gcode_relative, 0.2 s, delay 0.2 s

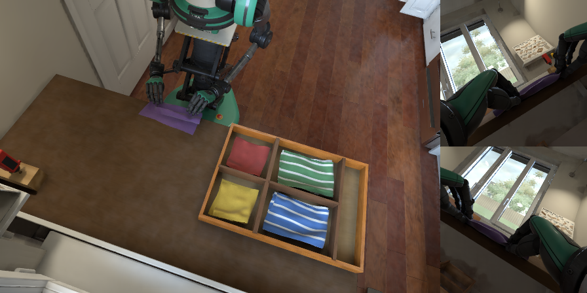R 426 -76 750, 81 38 -45, 43 16 89, 1, tips 16 32 127, 21 47 124, 4 48 126, -13 48 122, -28 49 109. L 425 68 751, 81 -37 -45, -43 15 -89, 0, tips 15 -35 126, 20 -50 125, 4 -48 125, -12 -47 122, -27 -49 109. Base. Camera 1098 355 1764, -47 -8 -88, -30 95 7

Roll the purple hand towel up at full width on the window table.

T1 G91 G1 X2.7 Y0.0 Z3.4 A0.3 B4.2 C0.0 S0.0
T1 M100 (thumb) -0.3 -2.8 0.8
T2 G91 G1 X1.9 Y-0.1 Z3.9 A-0.3 B3.9 C0.0 S0.0
T2 M100 (thumb) -1.3 6.5 2.4
T2 M100 (index) -0.1 -2.0 0.5
